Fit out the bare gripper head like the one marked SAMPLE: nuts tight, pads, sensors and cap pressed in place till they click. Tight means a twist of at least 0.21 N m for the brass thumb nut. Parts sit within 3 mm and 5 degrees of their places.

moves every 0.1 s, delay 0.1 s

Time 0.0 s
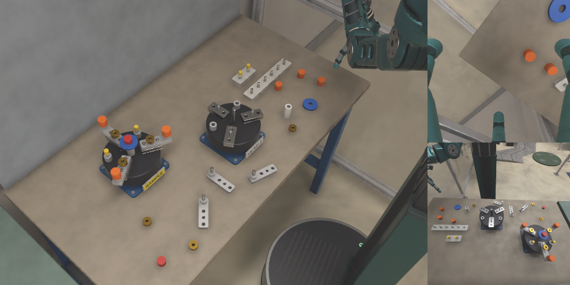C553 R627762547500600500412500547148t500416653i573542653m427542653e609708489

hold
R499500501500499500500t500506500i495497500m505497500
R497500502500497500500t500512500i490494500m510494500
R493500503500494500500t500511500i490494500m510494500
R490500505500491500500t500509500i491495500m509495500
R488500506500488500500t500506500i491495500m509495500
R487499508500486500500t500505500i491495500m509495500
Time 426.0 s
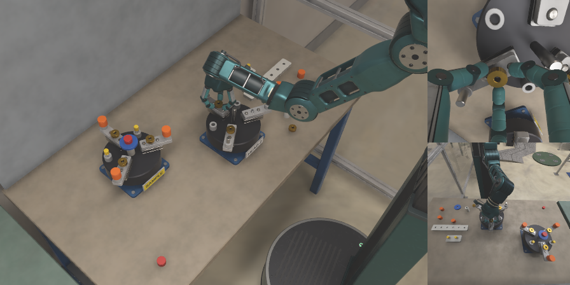C553 R507770496500600499494499400032t500476652i521512652m479512652e564716449

R500500500500452501500
R501500500501464501500
R501500501501483500500
R500501500500496500500
R499500500
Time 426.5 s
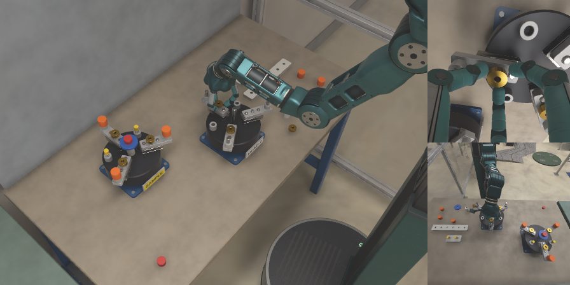C553 R507770496500600500551500414032t500475652i521512652m479512652e573721448

Rt500501500
Rt500505500i496498500m504498500
hold
Rt500505500i496497500m504498500
Rt500500499i496497500m504498500
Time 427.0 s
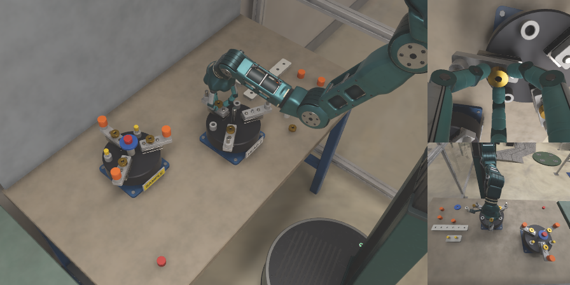C553 R507770496500600500551500414026t500479653i518510653m481511653e573721448

Rt500502499i498499499m502499499
Rt500507497i492495496m508495496
Rt500513495i487492492m514492492
Rt500515494i484491491m516490491
R500500500500510500500
R500500500500525500500t500513494
R500500500500535500500
R500500500500538500500
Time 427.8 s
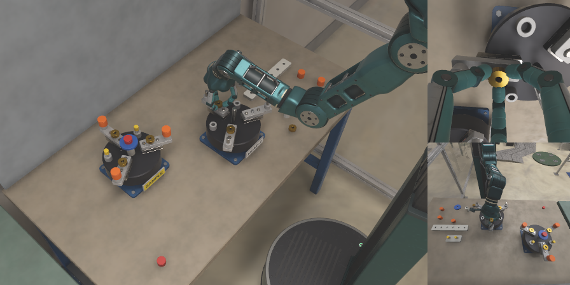C553 R507770496500600500536500407022t500481652i517510652m483510652e571720448

R500500500500538499500
R500500500500538499500
R500499500500538500500
R500499499500538500500
R500499499500538500500
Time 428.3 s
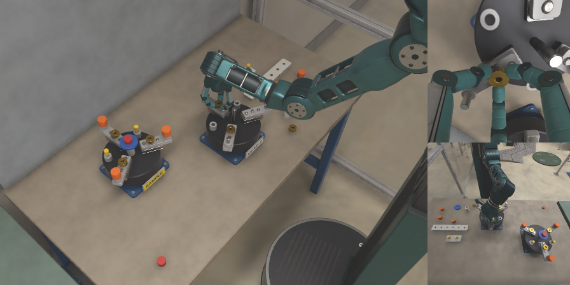C553 R507770496500600500468500405022t500481652i517510652m483510652e561714450

R500499500500538500500
R500499500500529500500
hold
R500499500499503500500
hold
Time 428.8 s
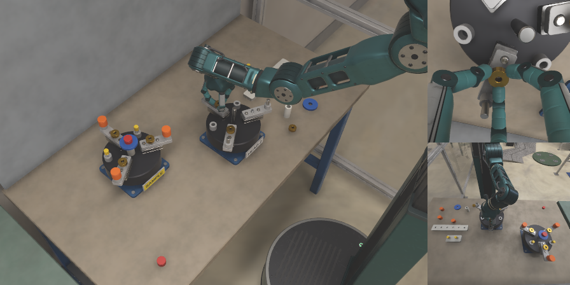C553 R507770496500600501424500435022t500481652i517510652m483510652e553705455

R500499500500500500500t500512495m515491492
Rt500506498i493496497m507496497
Rt500499500i499500500m500500501
Ri501500500m499500500
Rt500499500i501501500m499501500
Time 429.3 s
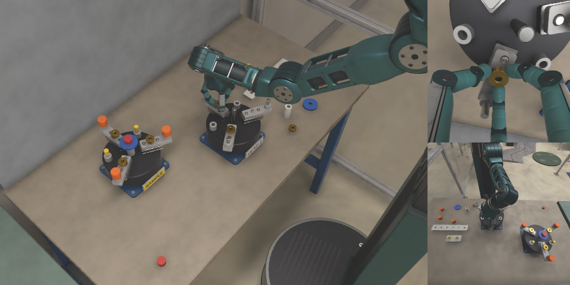C553 R507770496500600500424500435025t500479653i518510653m482511653e552705455

Rt500498499i502501499m498501499
Rt500498499i502501499m498501499
Rt500498500
Ri502501500
R500500500500488500500t500499501
R500501500500469500500t500499500i501501501m499500501
R501501500500456500500
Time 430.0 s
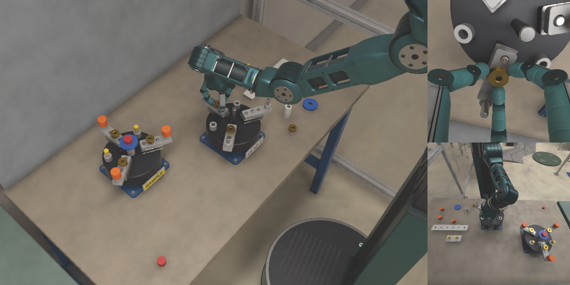C553 R507770497500600500428500431031t500476652i521512652m479512652e553706455

R501500500500453500500
R501500500500453500500
R501500499500452500500
R501500499500452500500
R501500500500453501500
